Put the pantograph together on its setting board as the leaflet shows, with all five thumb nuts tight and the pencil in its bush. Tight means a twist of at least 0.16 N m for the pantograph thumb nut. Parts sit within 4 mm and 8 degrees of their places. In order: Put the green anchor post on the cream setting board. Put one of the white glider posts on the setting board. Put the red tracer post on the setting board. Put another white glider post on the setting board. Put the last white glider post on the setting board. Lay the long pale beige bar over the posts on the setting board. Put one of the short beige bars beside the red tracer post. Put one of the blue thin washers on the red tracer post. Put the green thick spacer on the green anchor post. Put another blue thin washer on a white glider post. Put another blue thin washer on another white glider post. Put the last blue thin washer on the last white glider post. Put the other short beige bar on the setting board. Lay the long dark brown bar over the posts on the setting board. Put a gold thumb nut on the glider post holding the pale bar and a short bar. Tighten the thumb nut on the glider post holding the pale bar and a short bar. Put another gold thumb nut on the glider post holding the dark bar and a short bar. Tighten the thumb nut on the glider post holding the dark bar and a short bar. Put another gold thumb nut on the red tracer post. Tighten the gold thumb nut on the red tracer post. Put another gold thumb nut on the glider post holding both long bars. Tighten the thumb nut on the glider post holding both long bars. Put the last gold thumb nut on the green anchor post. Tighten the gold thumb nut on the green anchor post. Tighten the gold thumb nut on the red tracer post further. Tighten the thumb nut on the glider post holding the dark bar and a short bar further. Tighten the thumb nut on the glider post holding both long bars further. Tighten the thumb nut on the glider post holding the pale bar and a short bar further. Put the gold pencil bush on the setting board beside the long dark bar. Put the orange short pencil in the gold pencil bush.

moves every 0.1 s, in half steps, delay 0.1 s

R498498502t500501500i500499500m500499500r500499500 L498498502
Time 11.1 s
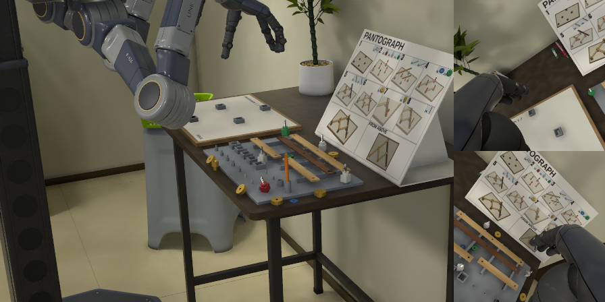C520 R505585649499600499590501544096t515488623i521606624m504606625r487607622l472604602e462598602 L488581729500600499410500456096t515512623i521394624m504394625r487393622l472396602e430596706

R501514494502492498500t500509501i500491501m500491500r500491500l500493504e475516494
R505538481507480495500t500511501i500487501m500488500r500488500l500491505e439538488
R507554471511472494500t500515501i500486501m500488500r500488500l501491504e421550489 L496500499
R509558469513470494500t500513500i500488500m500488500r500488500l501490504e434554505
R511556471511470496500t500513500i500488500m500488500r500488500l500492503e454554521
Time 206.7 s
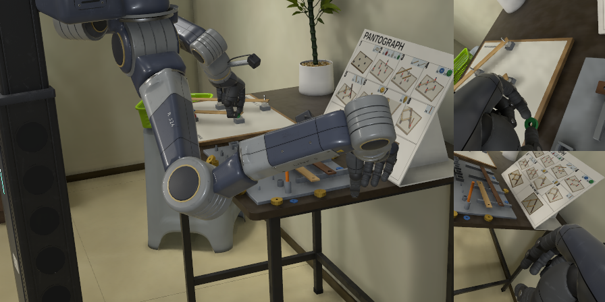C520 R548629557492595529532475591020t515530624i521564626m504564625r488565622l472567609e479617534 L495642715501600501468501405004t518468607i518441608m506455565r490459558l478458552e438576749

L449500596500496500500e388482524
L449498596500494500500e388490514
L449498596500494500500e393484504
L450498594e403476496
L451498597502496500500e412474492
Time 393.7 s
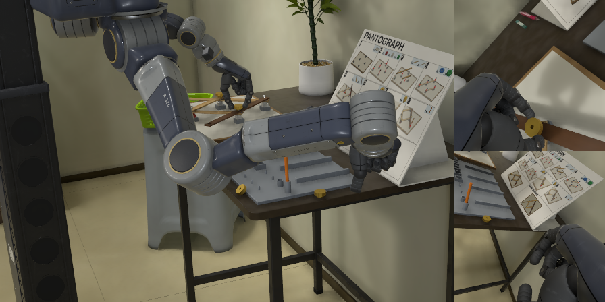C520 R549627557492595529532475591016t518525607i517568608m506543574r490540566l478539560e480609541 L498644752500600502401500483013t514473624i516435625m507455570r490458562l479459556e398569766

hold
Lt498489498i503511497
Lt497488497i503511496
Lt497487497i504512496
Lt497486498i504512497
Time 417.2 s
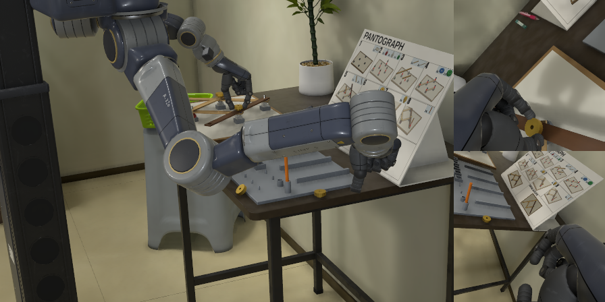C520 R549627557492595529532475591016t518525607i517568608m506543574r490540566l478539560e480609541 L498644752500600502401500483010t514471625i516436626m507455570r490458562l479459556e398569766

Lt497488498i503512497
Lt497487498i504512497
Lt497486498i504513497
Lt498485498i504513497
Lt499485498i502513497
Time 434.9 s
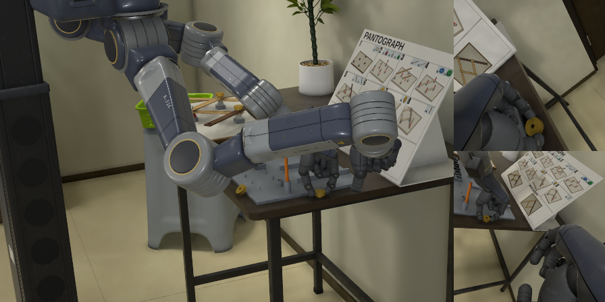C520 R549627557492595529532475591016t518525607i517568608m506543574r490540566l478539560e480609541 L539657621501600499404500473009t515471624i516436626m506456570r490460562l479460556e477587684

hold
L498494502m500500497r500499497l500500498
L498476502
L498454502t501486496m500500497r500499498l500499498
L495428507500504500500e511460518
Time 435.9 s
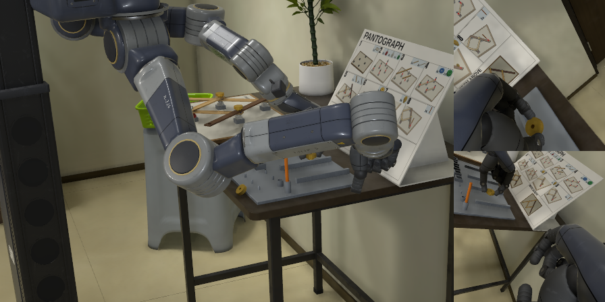C520 R549627557492595529532475591016t518525607i517568608m506543574r490540566l478539560e480609541 L535638628501600499402501479010t515471624i515437625m506455563r490459556l478459551e479578701

L445498598500512500500e465496609
L443502597502512502500e455498608
L445500598502512502500e446496604
L449500598500510502500e437494600
L449500598500510500500e424492600
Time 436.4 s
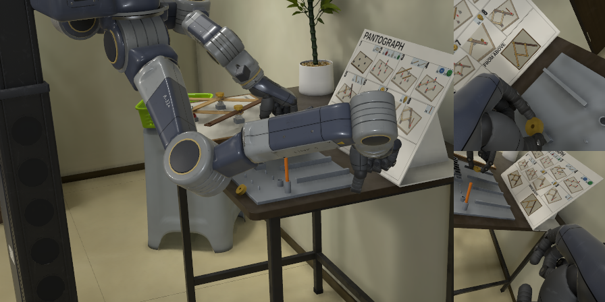C520 R549627557492595529532475591016t518525607i517568608m506543574r490540566l478539560e480609541 L521636654501600499400501490010t515471624i515437626m506455563r490457556l478459551e468577731

L447500600500512500500e414490592
L447500598500512502500e405488584
L449500598500512502500e394484578
L449498598500512500500e386480566
L447498598500512500500e378472556
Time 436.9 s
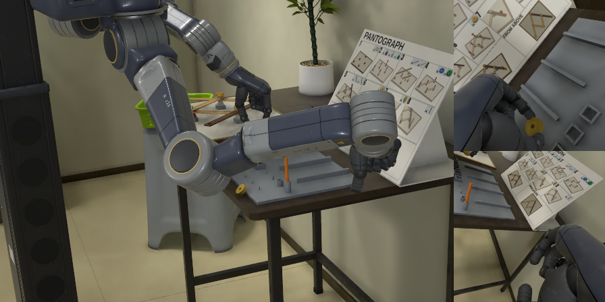C520 R549627557492595529532475591016t518525607i517568608m506543574r490540566l478539560e480609541 L506636683500600499400500502010t515471624i515437626m506455563r490457556l478459551e443574756

L445498598500512500500
L445500598500512500500
L447502598500512502500e377454516
L449500598500510502500e390442502
L449498598500510500500e402434490
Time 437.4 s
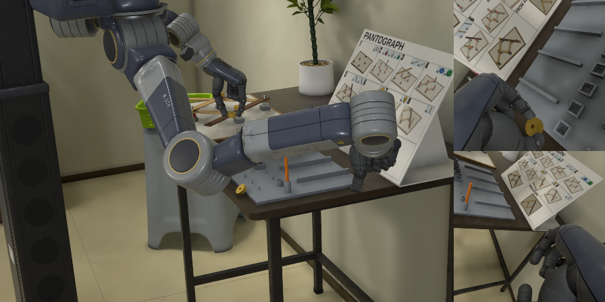C520 R549627557492595529532475591016t518525607i517568608m506543574r490540566l478539560e480609541 L492636709500600499401500513010t515471624i515437626m506455563r490457556l478459551e408565766

L447498596500512500500e410440483
L447498598502512500500e414472480
L449496600502512500500
L447498598500514500500
L448500594498514500500
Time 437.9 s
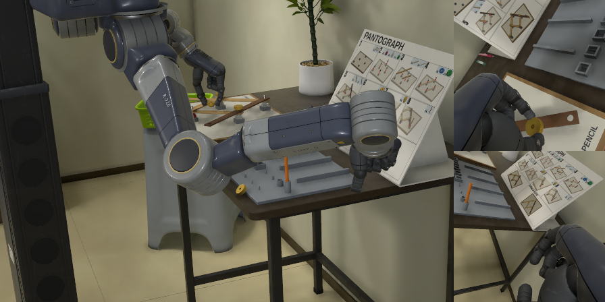C520 R549627557492595529532475591016t518525607i517568608m506543574r490540566l478539560e480609541 L478636736500600500403500523010t515471624i515437626m506455563r490457556l478459551e382555762

L451500588500512500500e447546480
Re500500500 L455504579502512500500e468532486
L466508561
L476512540500506502500
L486514522
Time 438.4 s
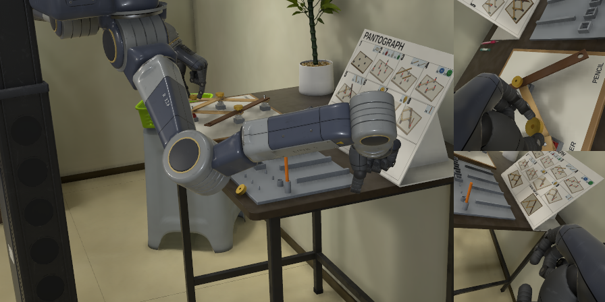C520 R549628557492595529532475591016t518525607i517568608m506543574r490540566l478539560e480609541 L467637757500600499405501532010t515471624i515437626m506455563r490457556l478459551e368568757

L492518509
hold
L498502500
hold
hold
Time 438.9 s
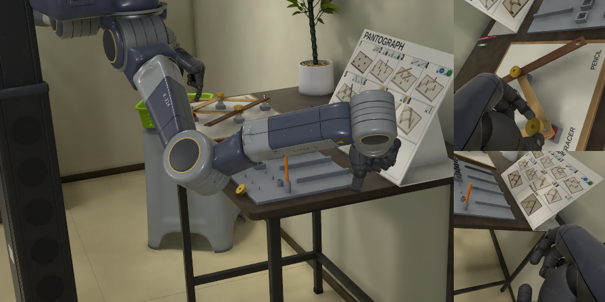C520 R549627557492595529532475591016t518525607i517568608m506543574r490540566l478539560e480609541 L464640762499600499406500534010t515471624i515437626m506455563r490457556l478459551e368571756

hold
hold
L500500498
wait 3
L498500500500500498500
L498506500t500486496
L498508500500500498500
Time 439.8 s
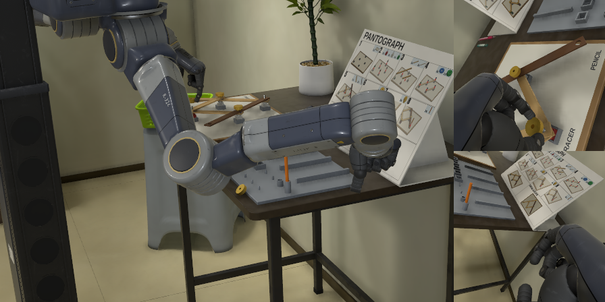C520 R549627557492595529532475591016t518525607i517568608m506543574r490540566l478539560e480609541 L465640761500600499406500534010t515471624i515437626m506455563r490457556l478459551e368571756

L498508502
L498506502
L498506500
L498506500
L498506500
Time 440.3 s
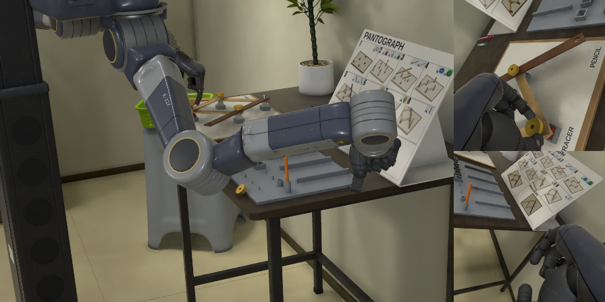C520 R549627557492595529532475591016t518525607i517568608m506543574r490540566l478539560e480609541 L465642761501600499406501534010t514471624i515437626m506455563r490457556l478459551e368573756

L500506500
L500504500e504496503
L498504500
hold
L498500500
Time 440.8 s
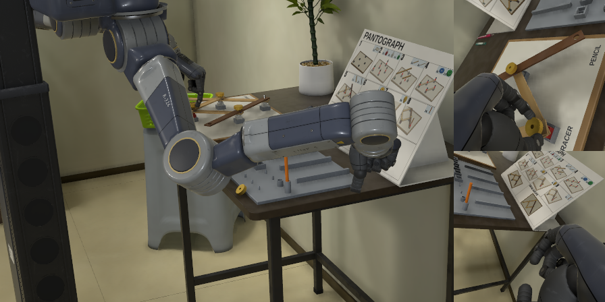C520 R549627557492595529532475591016t518525607i517568608m506543574r490540566l478539560e480609541 L465644762501600499406501534010t514471624i515437626m506455563r490457556l478459551e368573756

hold
hold
Lt501496499i501504499m500500501r500500501l500500501
Lt500504500i500496500m500500502r500501502l500501502
Lt500505500i500495500m500500503
Li499496500m500500503r500501502l501501502
